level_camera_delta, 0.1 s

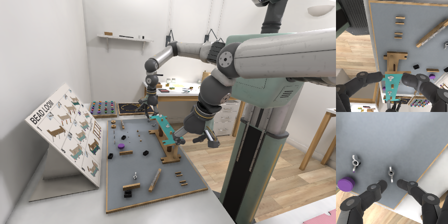R -77 412 937, 1 100 0, -81 1 59, 16, tips 0 -17 145, 23 103 129, 0 16 147, -23 103 129. L 98 298 480, -12 91 39, -96 0 -29, 28, tips 0 24 129, 23 -102 129, 0 -22 131, -23 -102 129. Camera 456, 3 37 93, 100 -9 0

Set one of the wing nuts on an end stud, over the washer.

R500509500500500500501t500500500i500500500m500500500r500500500 L500500500500500500499t500500500i500501500m500500500r500501500
